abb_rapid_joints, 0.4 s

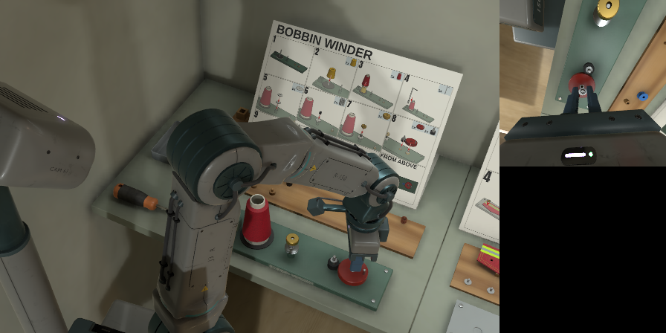R joints 36 3 -4 128 0 49 -147, 323 -225 59, 0 0 -100, 96 28 0, 15. Torso joints 355. Base. Camera -419 -249 1046, 66 21 -72, 31 -95 1
MoveAbsJ [36.3,3.0,-4.2,128.0,0.1,48.9,-146.7], vmax, fine, tool0;
g_MoveTo 15.0;
Set_torso [355.4];
Set_base [0.0,0.0,0.0];

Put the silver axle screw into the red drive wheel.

MoveAbsJ [36.4,3.3,-4.4,128.9,0.0,47.8,-146.8], vmax, fine, tool0;
g_MoveTo 9.7;
Set_base [0.1,0.0,0.0];
